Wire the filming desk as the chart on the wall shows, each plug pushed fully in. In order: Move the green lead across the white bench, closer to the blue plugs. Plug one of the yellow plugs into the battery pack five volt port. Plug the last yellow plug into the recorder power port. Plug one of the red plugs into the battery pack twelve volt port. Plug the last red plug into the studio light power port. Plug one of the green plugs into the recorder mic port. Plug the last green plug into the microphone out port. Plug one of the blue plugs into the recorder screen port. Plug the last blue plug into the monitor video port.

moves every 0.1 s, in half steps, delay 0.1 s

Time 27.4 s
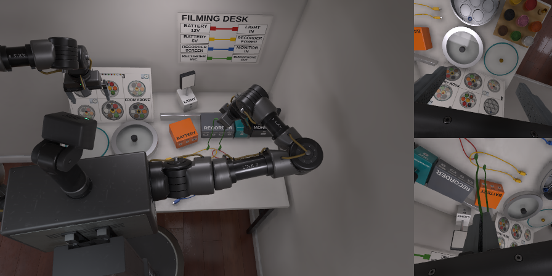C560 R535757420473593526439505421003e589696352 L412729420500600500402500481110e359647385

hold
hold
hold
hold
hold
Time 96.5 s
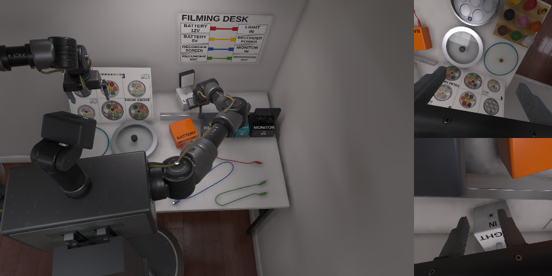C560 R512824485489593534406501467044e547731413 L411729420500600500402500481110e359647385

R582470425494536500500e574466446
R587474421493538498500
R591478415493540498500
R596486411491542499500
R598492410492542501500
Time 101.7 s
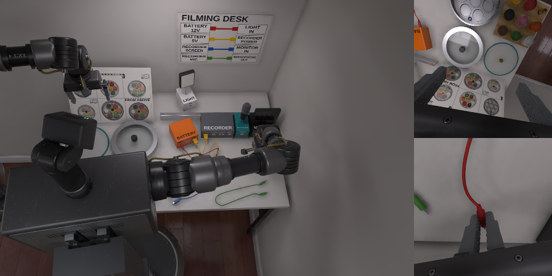C560 R595831416519598509459500591011e585723365 L412729420500600500402500481110e359647385

R499422503498462501500
R499420504500460500500
R499422504500462500500
R499420504500462500500
R499420504498462501500
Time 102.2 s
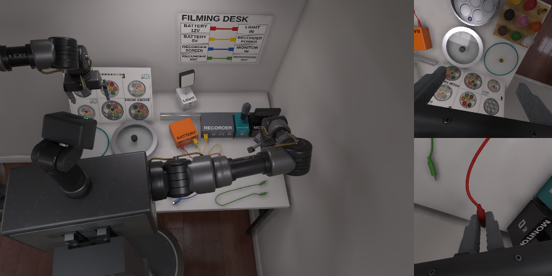C560 R595809417515598515428500569011e589705357 L412729420500600500402500481110e359647385

R498424505498462501500
R497432503500466500500
R499446503500474500500
R498464501501482502500
R498482501
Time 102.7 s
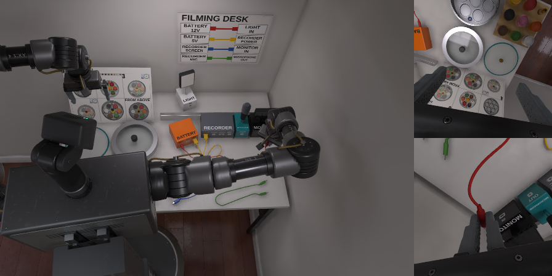C560 R594793418510598518412500548011e589695352 L412729420500600500402500481110e359647385

R500494500
hold
hold
R500490500
R500480500
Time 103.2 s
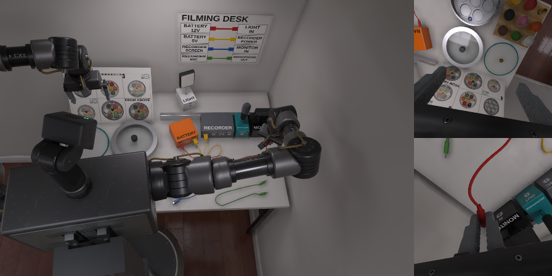C560 R594792418510598519412500547011e589695351 L412729420500600500402500481110e359647385

R499476498
R499478498
R500486500e501502496
hold
hold
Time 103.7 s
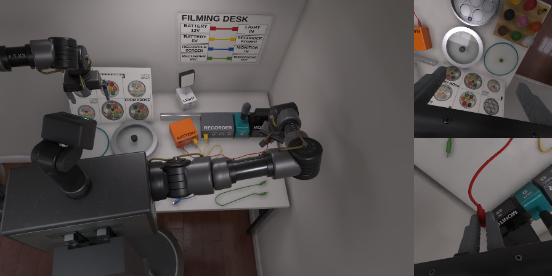C560 R595788418510598519412500547011e589694350 L412729420500600500402500481110e359647385

hold
hold
Re502512499
Re504518492
Re504526494
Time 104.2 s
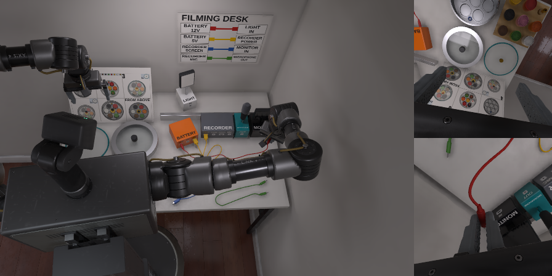C560 R594788418510598519412500547011e589695350 L412729420500600500402500481110e359647385

hold
Re502518495
Re502522495
Re502522495
Re502520499
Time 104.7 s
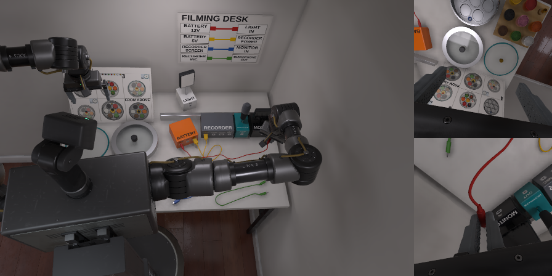C560 R595788418510598519412500547011e590701348 L412729420500600500402500481110e359647385

hold
Re500518500
Re503520497
hold
hold
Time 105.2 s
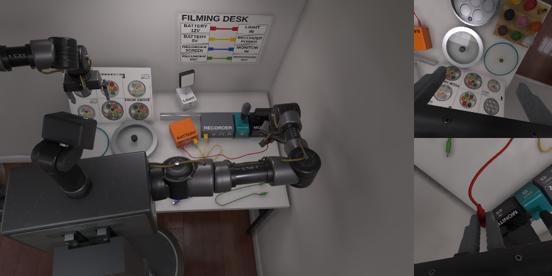C560 R595788418510598519412500547011e590704347 L412729420500600500402500481110e359647385

hold
hold
R480506509500494500500
R460516520500486500500
R437528533499478498500
R419536541499472498500
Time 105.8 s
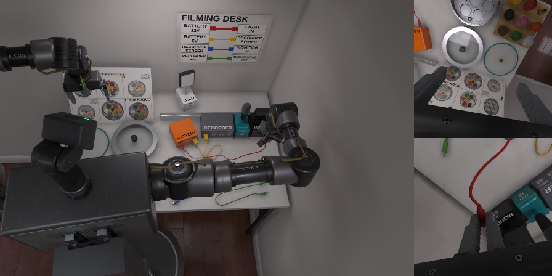C560 R589790421509598519409500541011e590706351 L412729420500600500402500481110e359647385

R405542548500466500500
R398546553501464502500
R398546553501464502500
R398544553500464500500
R398542553500466500500
